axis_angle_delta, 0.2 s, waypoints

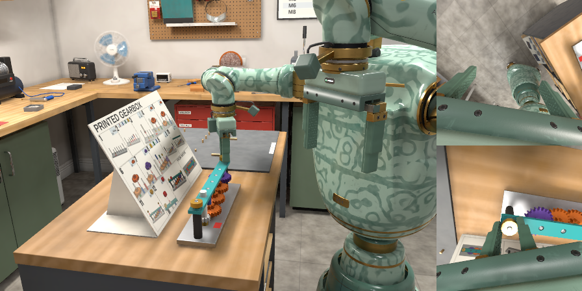R 388 -227 106, 0 0 -100, 32 95 0, 27. L 485 306 295, 0 0 -100, 0 -100 0, 110. Base. Camera 895 715 490, -44 -84 -31, -88 47 -3

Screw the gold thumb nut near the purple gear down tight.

right position: 0.2 -0.3 0.0; rotation: -0.01 0.00 -1.00 51.5; gripper: 0.0
left position: 0.0 -0.1 0.0
base: 0.0 -0.1 0.0
